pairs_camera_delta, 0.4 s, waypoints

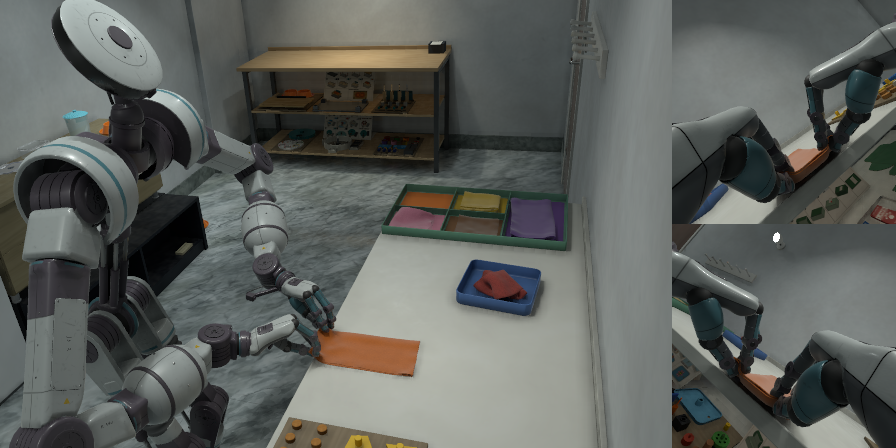R -62 320 1577, 74 53 41, 65 -73 -22, 0, tips 22 48 154, 35 63 155, 5 60 154. L -32 277 1660, 57 82 -13, -46 44 77, 0, tips 21 -47 154, 29 -64 155, 6 -62 154. Base. Camera 1024, -7 -89 -45

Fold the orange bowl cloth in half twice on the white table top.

R: position x=+10 y=-13 z=-11 rotation rx=+1.2 ry=-1.7 rz=+3.2 thumb thumb_x=+1 thumb_y=+20 thumb_z=-7 index index_x=-6 index_y=-13 index_z=-5 middle middle_x=+1 middle_y=-4 middle_z=-2 | L: position x=+10 y=-15 z=-11 rotation rx=+0.6 ry=-1.7 rz=+3.2 thumb thumb_x=+3 thumb_y=-21 thumb_z=-7 index index_x=+0 index_y=+16 index_z=-6 middle middle_x=+0 middle_y=+5 middle_z=-3 | base forward=+0 left=+0 turn_left=+0.0
